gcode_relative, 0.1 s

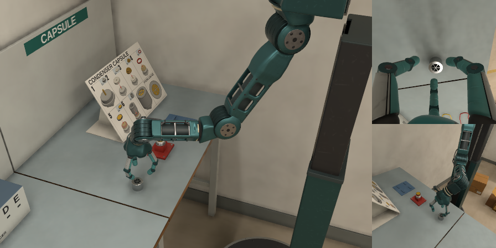R 501 195 71, 3 0 -100, -75 66 -3, 62, tips 0 -43 153, 33 19 153, -32 19 153. Base. Camera -87 1129 1056, 32 -75 -58, -92 -40 0

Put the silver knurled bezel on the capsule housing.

G91 G1 X-0.3 Y3.3 Z-4.4 A-0.1 B0.4 C0.8 S55.1
M100 (index) -3.8 -2.2 -1.0
M100 (middle) 3.6 -1.9 -1.0
